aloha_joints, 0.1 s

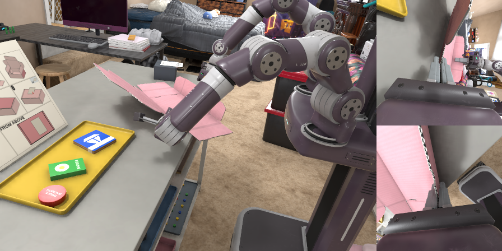R joints -10 18 34 91 24 25 -149, 482 -74 834, 19 21 -96, -65 -71 -28, 7. L joints 30 36 48 56 -112 -78 -75, 531 226 861, 32 -86 -40, -27 -49 83, 7. Torso joints 602. Base. Camera 287 979 1283, 20 -86 -47, -96 -27 10
[0.520, 0.636, 0.829, 0.970, -1.958, -1.358, -1.300, 0.08, -0.174, 0.312, 0.598, 1.594, 0.426, 0.443, -2.595, 0.07, 0.602, 0.000, 0.000, 0.000]

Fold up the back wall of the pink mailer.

[0.515, 0.637, 0.818, 0.983, -1.978, -1.350, -1.223, 0.01, -0.161, 0.316, 0.602, 1.581, 0.434, 0.462, -2.652, 0.00, 0.602, 0.000, 0.000, 0.000]
